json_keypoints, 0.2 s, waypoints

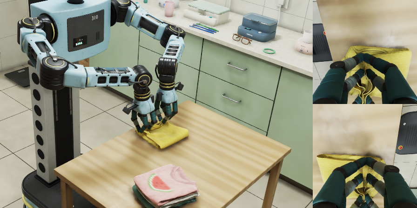R 507 -54 843, 6 9 -99, -100 8 -5, 0, tips 18 -3 131, 19 6 132, -19 8 130, -19 -8 130. L 518 60 844, 6 0 -100, 100 -8 6, 0, tips 19 2 130, 19 -6 132, -19 -7 132, -19 8 132. Base. Camera 1451 -1158 1766, -55 68 -49, 75 66 7
{"right": {"points": [500.3, -65.3, 962.1, 516.9, -54.9, 843.3, 497.0, -53.3, 842.4], "thumb": [18.5, -2.6, 130.8], "index": [18.6, 6.2, 132.4], "middle": [-18.6, 7.7, 129.6], "ring": [-18.6, -8.0, 129.7]}, "left": {"points": [511.8, 60.2, 964.0, 528.4, 59.1, 844.8, 508.5, 60.7, 843.7], "thumb": [18.7, 2.3, 130.0], "index": [18.6, -6.4, 132.2], "middle": [-18.6, -7.2, 132.3], "ring": [-18.6, 7.9, 132.4]}, "base": [0.0, 0.0, 0.000]}

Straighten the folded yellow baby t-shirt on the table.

{"right": {"points": [486.6, -64.6, 961.7, 514.0, -57.0, 844.7, 494.3, -55.2, 841.9], "thumb": [18.5, 26.7, 109.1], "index": [18.6, -37.4, 93.6], "middle": [-18.6, -30.1, 99.8], "ring": [-18.6, 29.3, 99.8]}, "left": {"points": [496.1, 63.3, 962.4, 523.8, 61.8, 845.2, 504.1, 63.5, 842.3], "thumb": [18.7, -25.1, 109.3], "index": [18.6, 36.5, 94.3], "middle": [-18.6, 37.1, 93.4], "ring": [-18.6, -36.6, 94.4]}, "base": [0.0, 0.1, 0.000]}
